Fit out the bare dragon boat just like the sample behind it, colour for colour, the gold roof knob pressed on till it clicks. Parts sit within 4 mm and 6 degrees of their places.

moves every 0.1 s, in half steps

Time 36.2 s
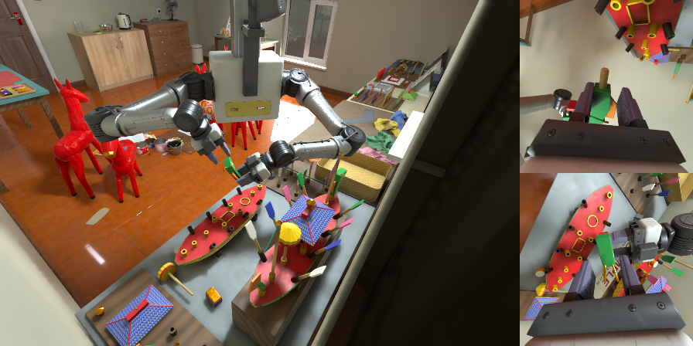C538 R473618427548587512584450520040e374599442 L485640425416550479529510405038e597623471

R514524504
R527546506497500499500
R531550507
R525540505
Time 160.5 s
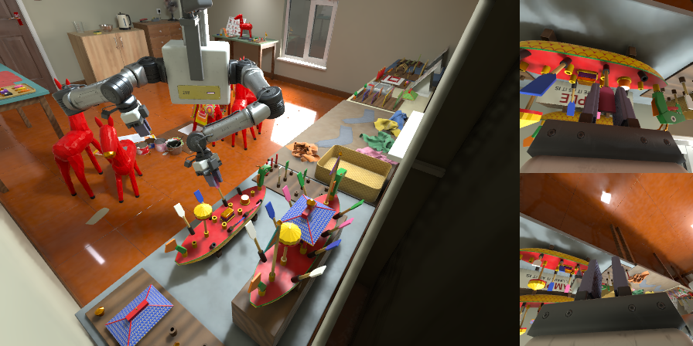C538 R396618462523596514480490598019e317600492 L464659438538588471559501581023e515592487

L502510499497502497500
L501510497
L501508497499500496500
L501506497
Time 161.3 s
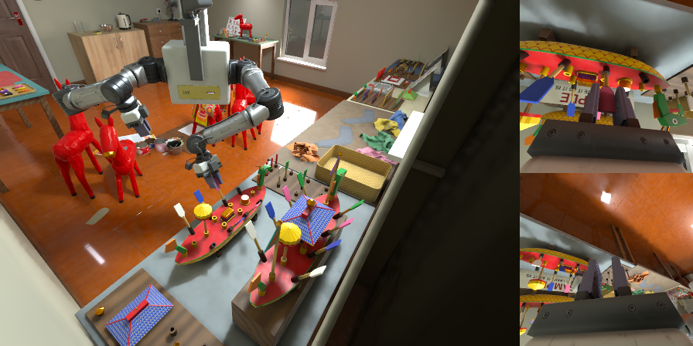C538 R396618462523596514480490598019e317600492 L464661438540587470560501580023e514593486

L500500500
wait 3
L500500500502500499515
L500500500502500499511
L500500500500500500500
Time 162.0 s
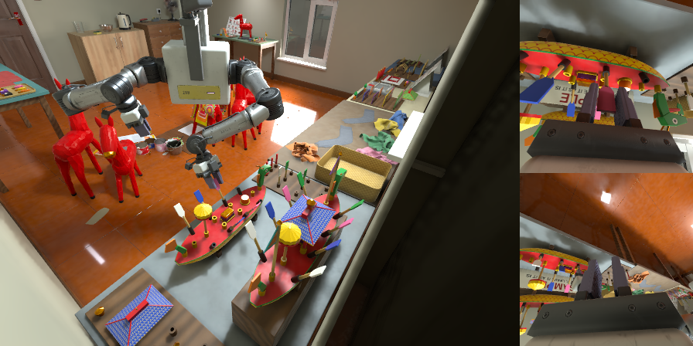C538 R396618462523596514480490598019e317600492 L464661438540587470560500580032e514593486

hold
L498496501
L493486504
L488474508
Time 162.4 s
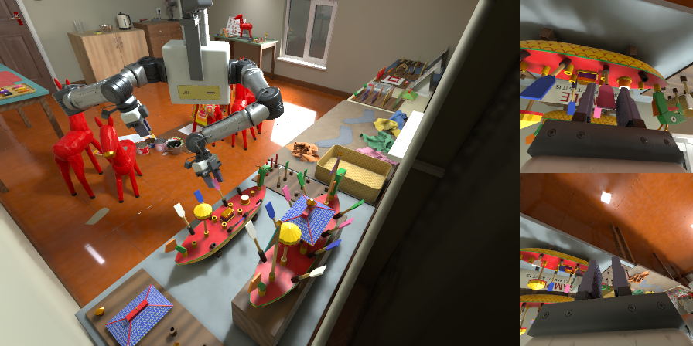C538 R396618462523596514480490598019e317600492 L463659438540587470560500580034e514593486

L483462514
L486458523503502501500
L500462540505510503500
L524476557510518505500e557474520
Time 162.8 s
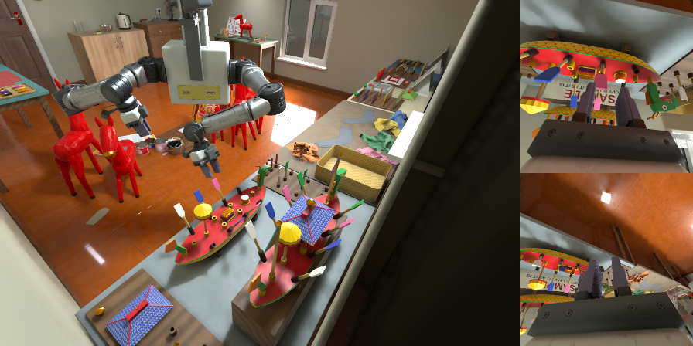C538 R395618462523596514480490598019e317600492 L461651445537588470564500577034e516588487

L554500571515522508500
L572518578515522508500
L580528582515524508500
L580530582515524508500
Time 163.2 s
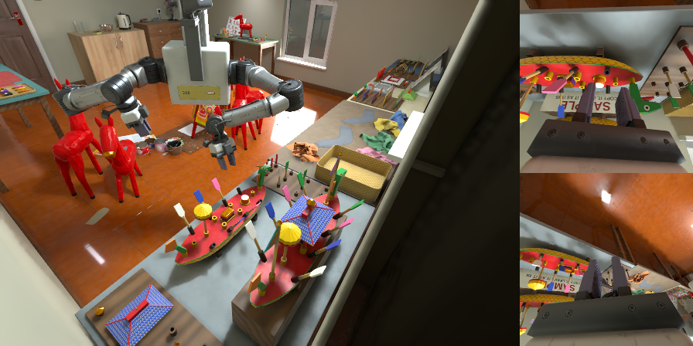C538 R396618462523596514480490598019e317601492 L474653459528592473575497567034e536588496

L580528582517524507500e597504568
L577528581518524509500
L577526581516524510500
L578528583515524508500
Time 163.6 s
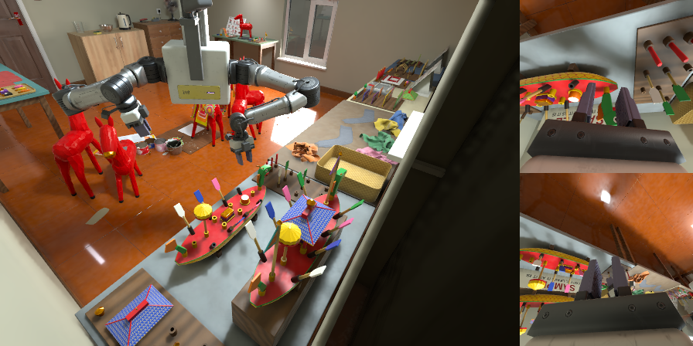C538 R396618462523596514480490598019e317600492 L490659476517596480586495552034e556590512

L578526583515524508500
L577526581515522508500
L577526581515522508500
L577526581515524508500
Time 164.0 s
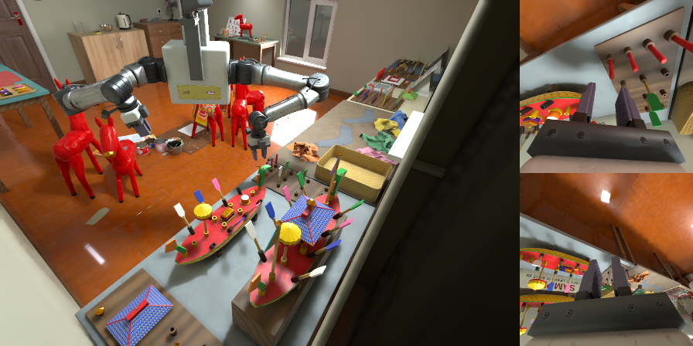C538 R396618462523596514480490598019e317600492 L509665496508599489594497533034e571592536

L577524581515524508500
L572530576515522508500
L559542563514522506500
L540552542512518505500
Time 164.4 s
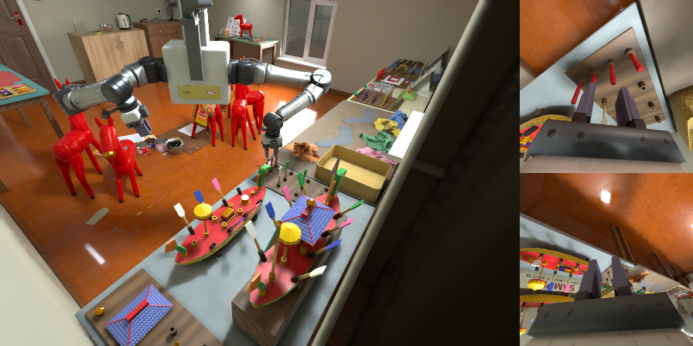C538 R396618463523596514480490598019e317600492 L522673511501600498599499517034e579594560

L518558517
L505552503
L500536500500500500500
L500520500
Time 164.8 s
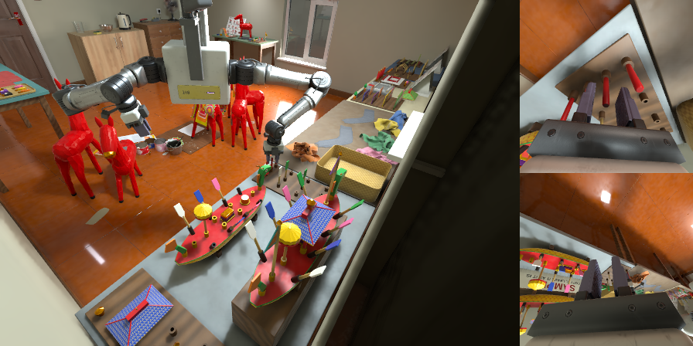C538 R396618462523596514480490598019e317600492 L524682513500600500599500515034e578596559

hold
hold
hold
L500500500500500500466
hold
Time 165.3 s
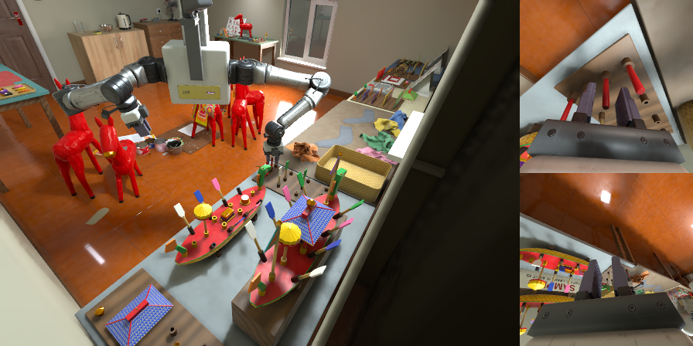C538 R396618462523596514480490598019e317600492 L524683512500600500599500515034e578597559

hold
hold
hold
hold
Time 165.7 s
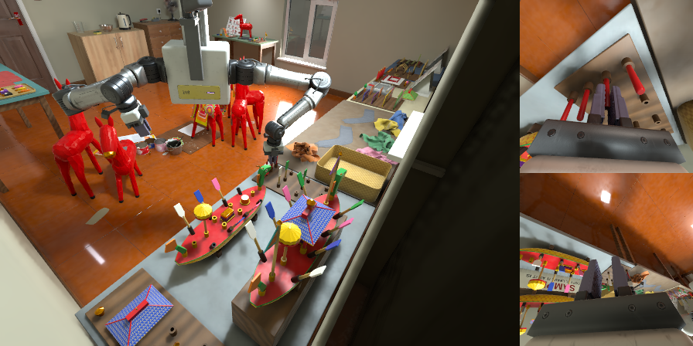C538 R396618462523596514480490598019e317600492 L524683512500600500599500515009e578597559

hold
hold
L500494500
L500484500
L500472500
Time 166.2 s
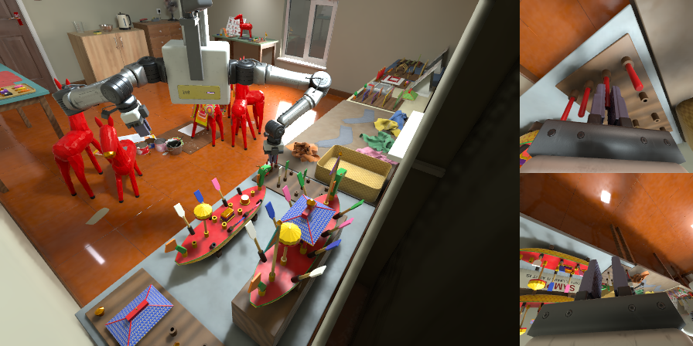C538 R396618462523596514480490598019e317600492 L524680512500600500599500515009e578596559

L501460502
L499446496
L494430487
L490418474
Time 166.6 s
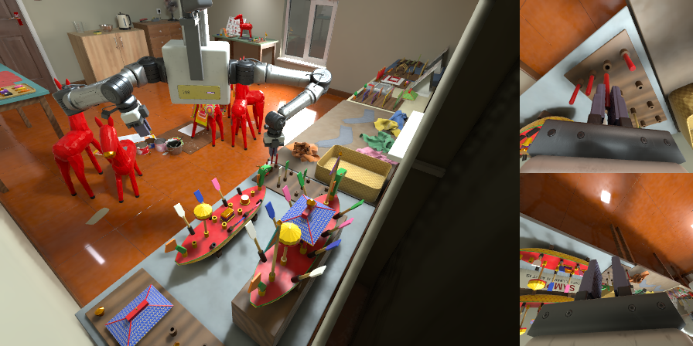C538 R396618463523596514480490598019e317600492 L523670511500600500599500515009e579594563

L482412455
L476408443
L474408435
L474410435e483466438
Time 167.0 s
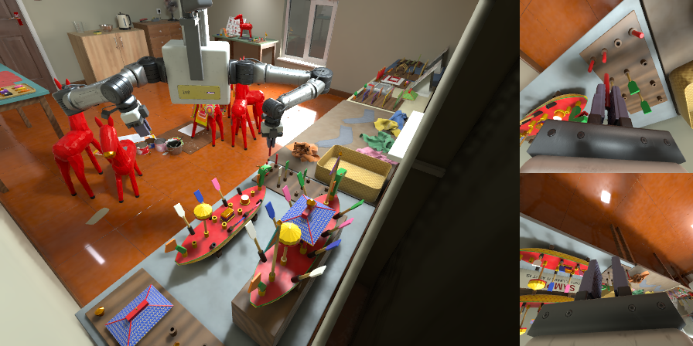C538 R396618462523596514480490598019e317600492 L518648499500600500599500515009e578590555

L475412434e480458437
L474416429e474462430
L467426420e467468422
L462444411e462468418
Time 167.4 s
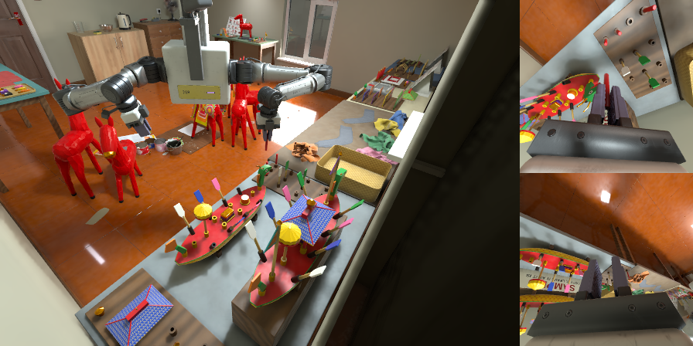C538 R396618462523596514480490598019e317600492 L513633485500600500599500515009e573582541

L462464403e455472416
L460478397e448478413
L457494396e442488413
L457506396e437492417
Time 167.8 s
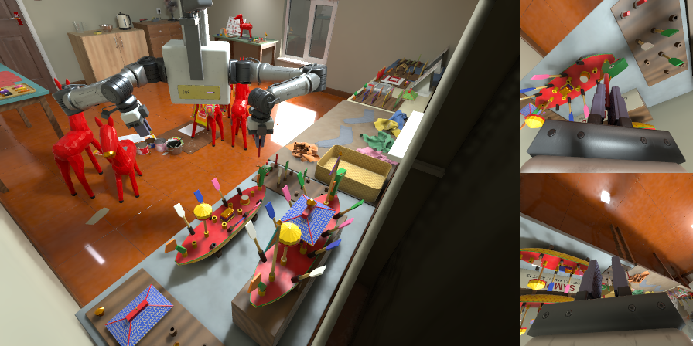C538 R396618462523596514480490598019e317600492 L504628461500600501599500515009e562577522

L460518397
L460532399
L462546403
L463556407
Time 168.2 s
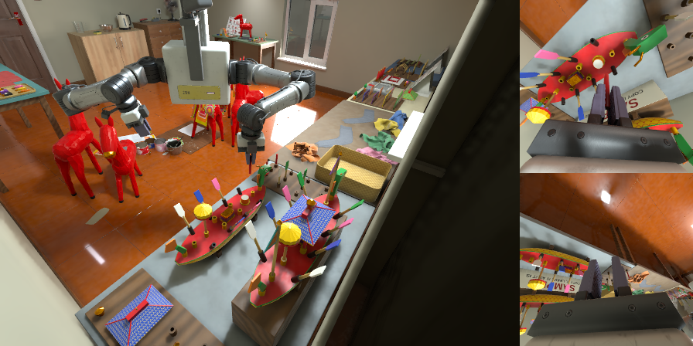C538 R396618462523596514480490598019e317600492 L495635440500600501599500515009e547579506

L466566412
L469570420e425538446
L473568427e428536455
L480564441e436536463
